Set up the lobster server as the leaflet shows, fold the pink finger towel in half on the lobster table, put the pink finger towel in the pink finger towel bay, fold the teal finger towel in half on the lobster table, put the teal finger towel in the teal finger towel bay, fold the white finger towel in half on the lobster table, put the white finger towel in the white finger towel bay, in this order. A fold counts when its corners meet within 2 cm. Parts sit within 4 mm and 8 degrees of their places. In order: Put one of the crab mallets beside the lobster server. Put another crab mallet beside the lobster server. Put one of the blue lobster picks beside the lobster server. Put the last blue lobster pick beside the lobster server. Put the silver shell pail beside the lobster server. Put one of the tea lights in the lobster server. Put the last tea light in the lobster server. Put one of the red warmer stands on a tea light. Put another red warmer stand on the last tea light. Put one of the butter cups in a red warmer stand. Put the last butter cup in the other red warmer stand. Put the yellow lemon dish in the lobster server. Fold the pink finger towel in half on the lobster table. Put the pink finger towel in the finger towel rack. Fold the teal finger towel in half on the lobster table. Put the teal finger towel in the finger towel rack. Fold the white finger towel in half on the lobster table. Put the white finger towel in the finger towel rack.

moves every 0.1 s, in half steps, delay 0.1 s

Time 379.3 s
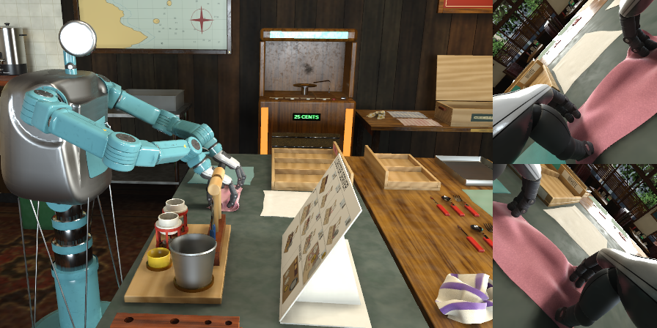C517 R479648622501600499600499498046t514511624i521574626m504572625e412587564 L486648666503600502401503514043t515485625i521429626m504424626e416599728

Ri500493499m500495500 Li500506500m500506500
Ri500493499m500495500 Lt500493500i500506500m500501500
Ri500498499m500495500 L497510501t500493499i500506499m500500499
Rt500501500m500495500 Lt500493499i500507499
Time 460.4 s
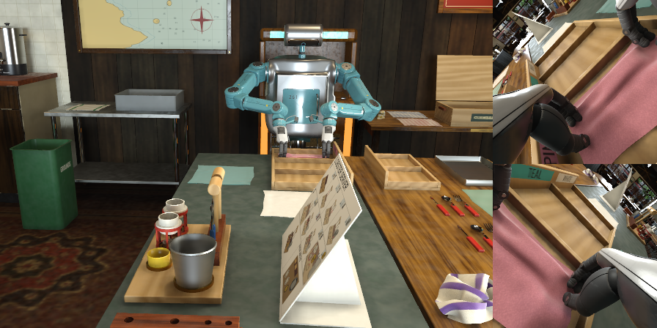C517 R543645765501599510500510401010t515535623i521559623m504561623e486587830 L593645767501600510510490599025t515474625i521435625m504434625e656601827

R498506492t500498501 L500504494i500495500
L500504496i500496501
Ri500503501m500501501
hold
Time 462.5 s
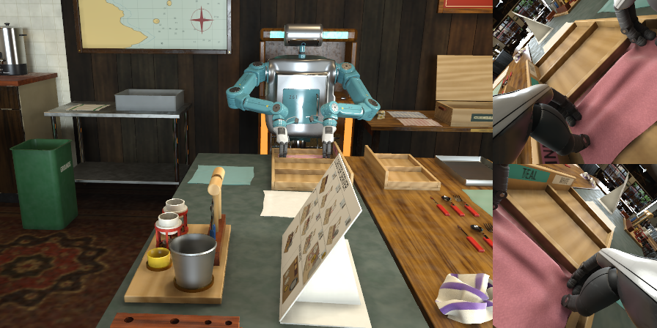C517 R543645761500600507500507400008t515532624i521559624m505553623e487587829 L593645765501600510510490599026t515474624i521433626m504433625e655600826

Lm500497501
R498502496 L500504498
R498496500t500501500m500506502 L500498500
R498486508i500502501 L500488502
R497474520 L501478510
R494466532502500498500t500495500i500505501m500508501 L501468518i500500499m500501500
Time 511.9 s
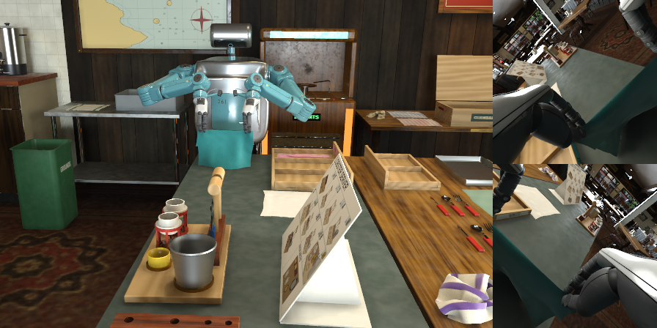C517 R454608739501600500500500400000t515532624i520547624m504545625e386578788 L502608737500600500511500599000t515461624i521448626m504445624e567593782

hold
L500500500
hold
hold
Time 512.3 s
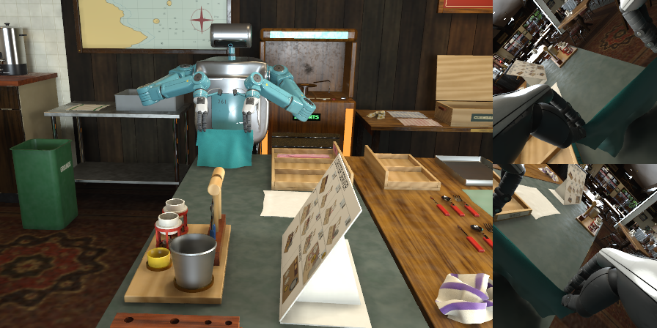C517 R454608739501600500500500400000t515532624i520547624m504545625e386578788 L502608737500600500511500599000t515461624i521448626m504445624e567593781

hold
hold
hold
hold
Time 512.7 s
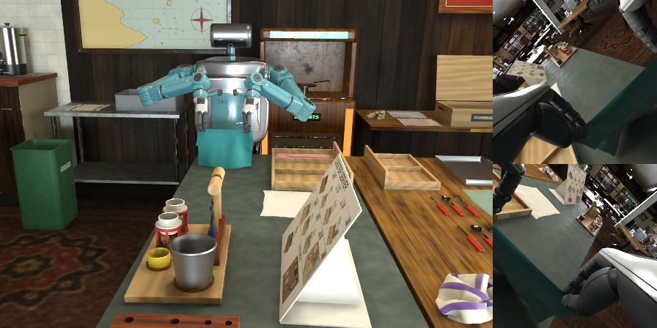C517 R454608739501600500500500400000t515532624i520547624m504545625e386578788 L502608737500600500511500599000t515461624i521448626m504445624e567593781

hold
hold
hold
hold
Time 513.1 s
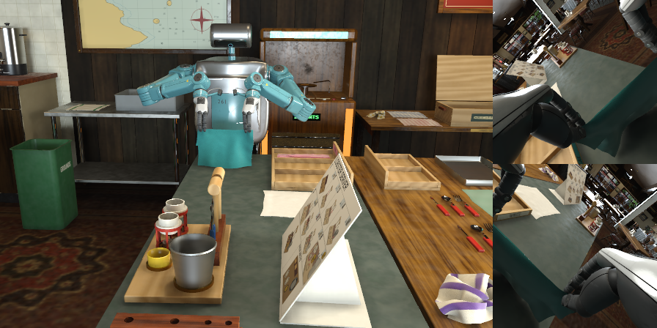C517 R454608739501600500500500400000t515532624i520547624m504545625e386578788 L502608737500600500511500599000t515461624i521448626m504445624e567593781

hold
hold
hold
hold
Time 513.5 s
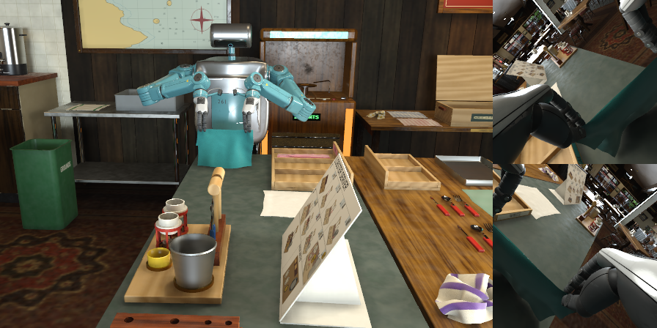C517 R454608739501600500500500400000t515532624i520547624m504545625e386578788 L502608737500600500511500599000t515461624i521448626m504445624e567593782

hold
hold
hold
hold
hold
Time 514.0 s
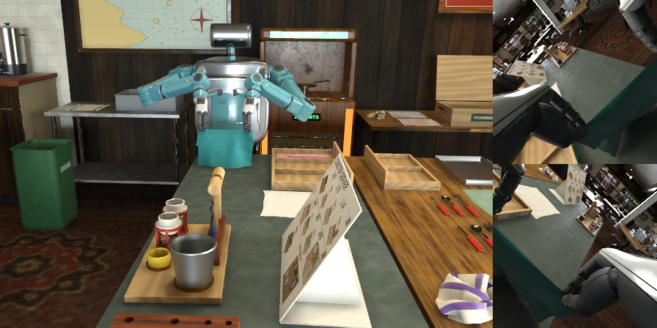C517 R454608739501600500500500400000t515532624i520547624m504545625e386578788 L502608737500600500511500599000t515461624i521448626m504445624e567593782

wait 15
R500506496 L500508498
R500516492 L500518494
R499526488 L501526488
R499530482 L501530484498498500500
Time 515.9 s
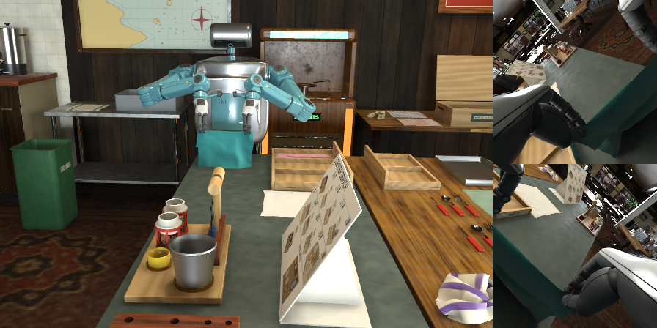C517 R454611738501600500500500400000t515532624i520547624m504545625e386579788 L502611736500600500511500599000t515461624i521448626m504445624e567594782

R499530478e502506500 L499532478
R499530474 L499530474500500500500
R498528472 L498530472
R498528472 L500530472
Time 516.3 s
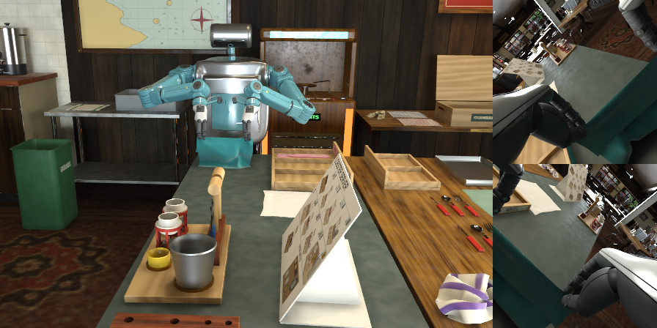C517 R454618732501600500500500400000t515532624i520547624m504545625e387581788 L501618731500600500510500599000t515461624i521448626m504445624e566596783

R498528472500500500500 L500528472500500500500
R498528472502500500500 L498526472
R498528472 L498526472502500500500
R498528472 L498528472
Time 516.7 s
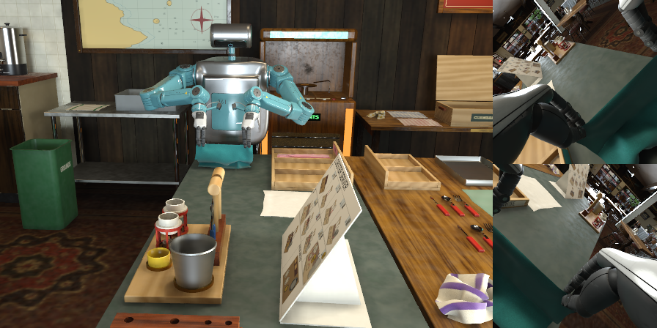C517 R453624726501600502500502400000t515532624i520547624m504545625e390583787 L501624725500600501510499599000t515461624i521448626m504445624e565598783

R498528472502500500500 L498528472502500500500
R498528472 L498528472
R498528472 L498528472
R498528472502500500500 L498528472502500500500
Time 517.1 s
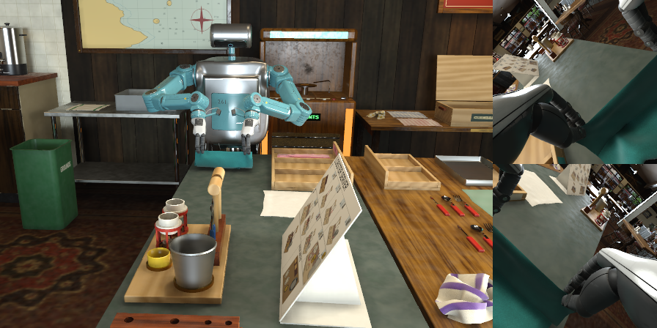C517 R453630720501600503500503400000t515532624i520547624m504545625e393585786 L501630719501600503510497599000t514461624i521448626m504445624e562598783

R498528472 L500526472
R498528472502500500500 L500526472502500500500
R498528472 L500528472
R499526474502500500500 L498528472502500500500
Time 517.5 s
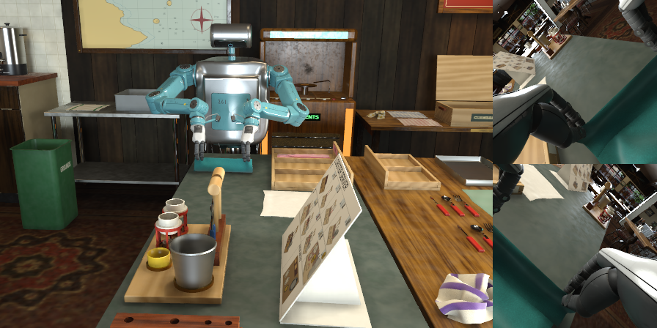C517 R453636715501600505500505400000t515532624i520547624m504545625e397587785 L501636713501600505510495599000t514461624i521448626m504445624e558599782

R499526474 L498528472502500500500
R498526472502500500500 L498528472502500500500
R498528470502500500500 L498528472502500500500
R498528472502500500500 L498526472502500500500
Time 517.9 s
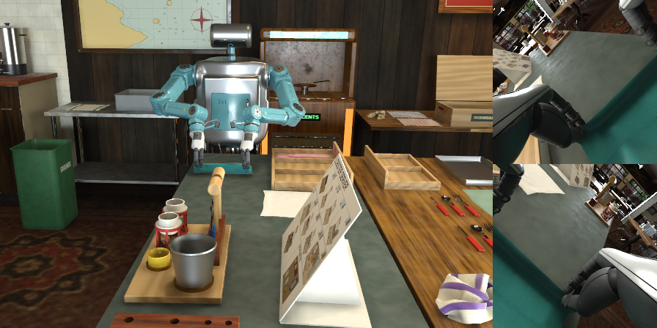C517 R453641709501600507500507400000t515532624i520547624m504545625e403588784 L500642707501600507510493599000t514461624i521448626m504445624e553598780

R499524476502500500500 L499522476502500500500
R499520480 L499518480
R499514486500500500500 L499514486500500500500
R497510490 L499512490
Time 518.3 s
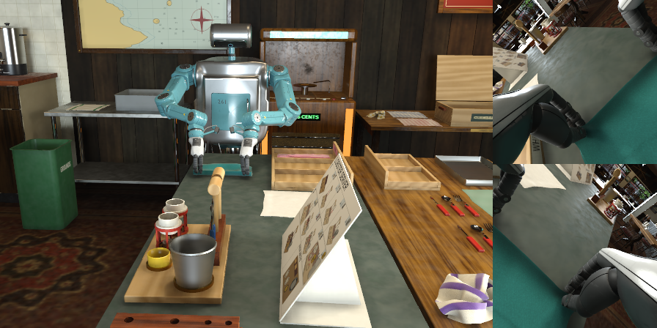C517 R452646704501600509500509400000t515532624i520547624m504545625e408589783 L500646703501600508510492599000t514461624i521448626m504445624e549597779

R500506494500500500500 L500506494
hold
hold
hold
hold
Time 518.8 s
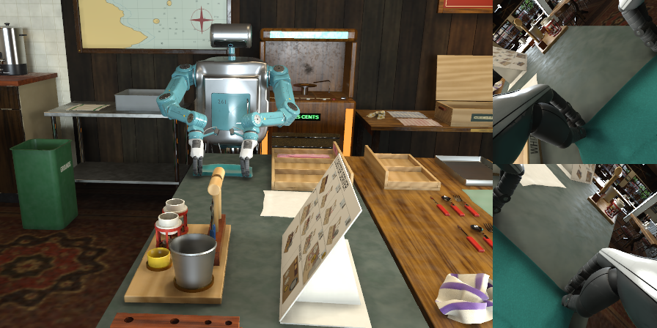C517 R452647704501600509500509400000t515532624i520547624m504545625e409589783 L500647702501600508510492599000t514461624i521448626m504445624e548597779

R500500496498500500500 L500500496498500500500
R500500492496500500500 L500500492496500500500
R499500486494500500500 L499500486494500500500e498492498
R499500482492500500500 L499500484492500500500
R499500482490500501500 L499500482492500500500
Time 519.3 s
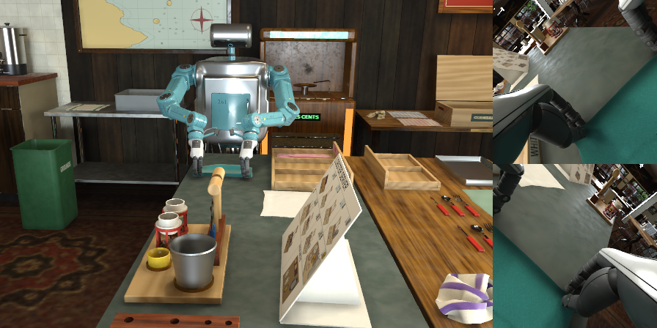C517 R452647701501600505500505400000t515532624i520547624m504545625e410588783 L500647700501600505510495599000t514461624i521448626m504445624e548596779

R501502482490500501500 L499502482490500501500
R499500480490500501500 L499500480490500503500
R499500482490500501500 L501500482490500503500
R499500486492500500500 L501500484492500500500
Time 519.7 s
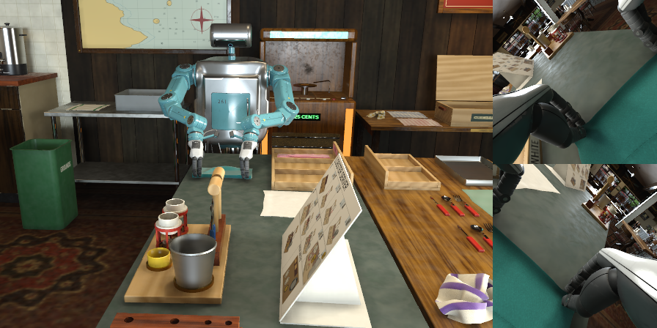C517 R452647697500600498500498400000t515532624i520547624m504545625e412589783 L500647695500600498510502599000t514461624i521448626m504445624e547597779

R497500490494500500500 L499502488494500500500
R500500494
hold
hold
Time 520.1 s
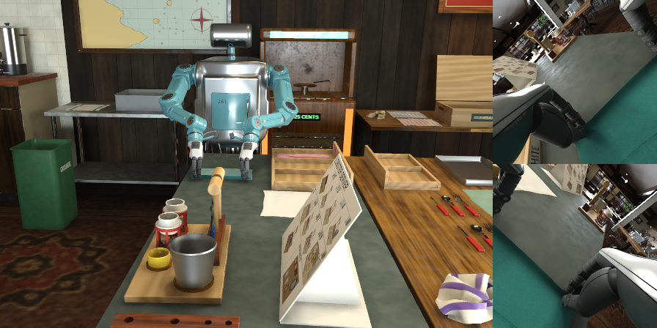C517 R452647695500600495500495400000t515532624i520547624m504545625e412589783 L499647693500600495510505599000t514461624i521448626m504445624e546597779

hold
Rt501511497i500493498m501499499 Lt502489496i499509496m500500499
Rt501503499i501506501m500510501 Lt501500499i500497500m500493501
Rt500493501i501518502m500521501 Lt501513500i500485500m500486501
Rt500489500i500522501m500523500 Lt501518501i500481500m500485501
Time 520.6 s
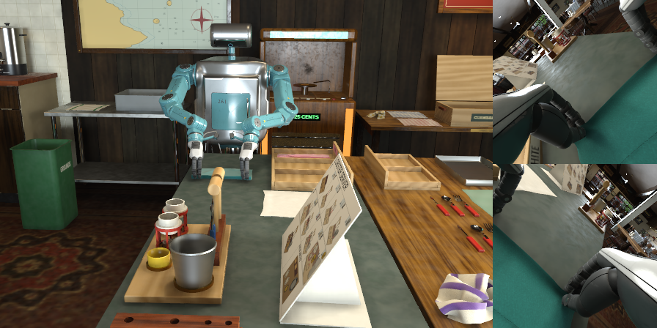C517 R452647695500600495500495400006t515533624i521553625m504555625e412589783 L500647693500600495510505599007t515463623i521444626m504438625e546597779

Rt500488501i500518500 Li500483499
Rt500494500i500511499m500509499
Ri500505500m500504500 Li500497500
hold
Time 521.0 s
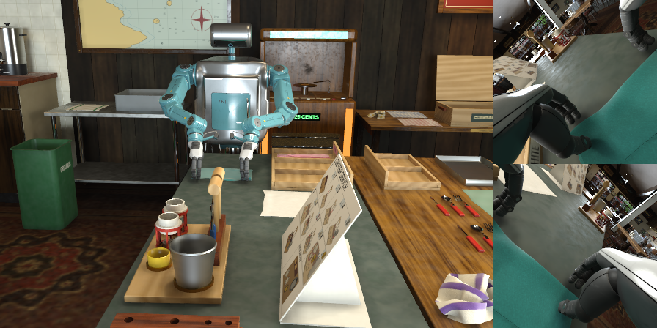C517 R452647695500600495500495400035t515522624i521572625m504572625e412589783 L500647693500600495510505599036t515478624i521428625m504428625e546597779

hold
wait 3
R500494500 L500494500
R500484500 L500486500
R498474504502500500500e486484495 L500474504502500500500
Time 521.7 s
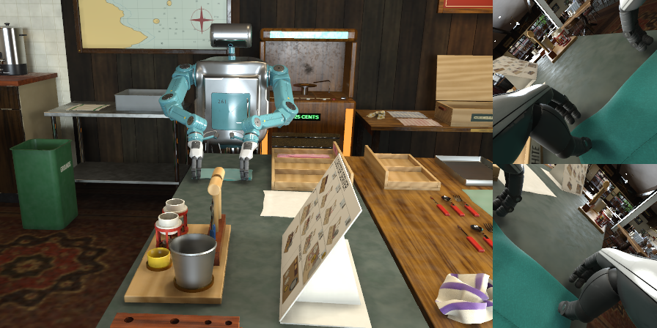C517 R452645695500600495500495400036t515521624i521572626m504572625e412589783 L499646693500600495510505599036t515479624i521428625m504428625e547596779

R497466512504500500500e476480495 L501466510504500500500
R495468524508500500500 L499468520506500498500
R496480536510500499500 L498480534510500497500
R495492544512500499500 L498490542514500499500
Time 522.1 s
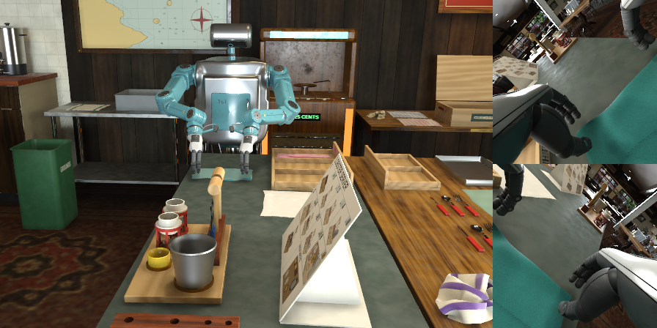C517 R451639700500600499500499400036t515521624i521572626m504572625e406586783 L499640698501600499510501599036t515479624i521428625m504428625e549595778

R493498546514500499500 L499498544514500499500
R495504544514500499500 L498506542514500499500
R496516542512500499500 L496516540512500499500
R498526532510500499500 L498524530508500500500
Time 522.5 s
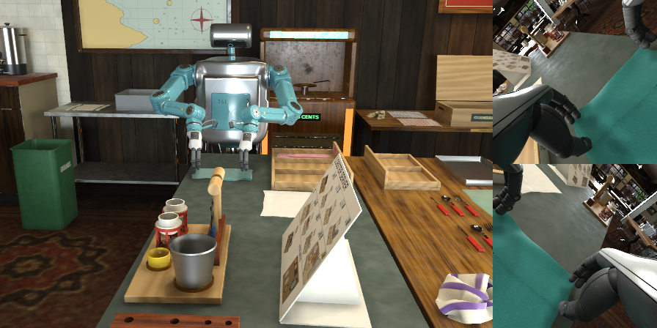C517 R450640710501600508500508400036t515521624i521572626m504572625e400587785 L499641707501600508510492599036t515479624i521428625m504428625e552597780

R497530518 L501530516
R498528508 L500526506502500500500
R500522504 L500522504
R500514502 L500514502
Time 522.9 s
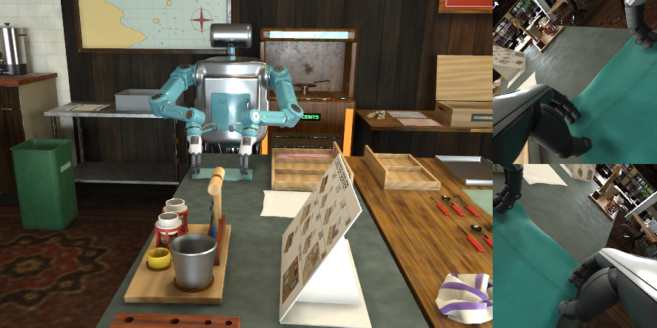C517 R450646713501599510500510401036t515521624i521572626m504572625e399590786 L499646710501599510510490599036t515479624i521428625m504428625e552600781

hold
L500502500
hold
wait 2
R500504500 L500502500
